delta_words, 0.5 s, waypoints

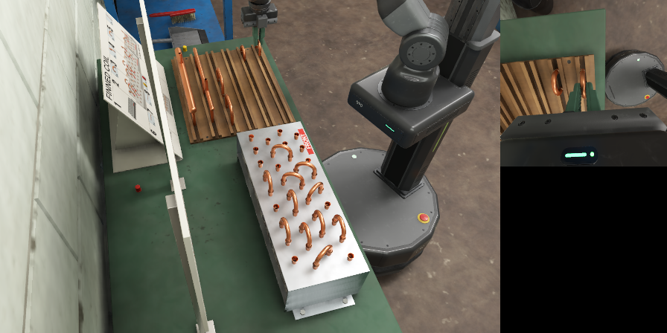R 36 869 1242, 0 100 0, 97 0 25, 9. Base. Camera 926, 1 78 62, 100 -1 0

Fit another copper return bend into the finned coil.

R right 16 up 54 near 88 tipright 1 close 9 B500500500
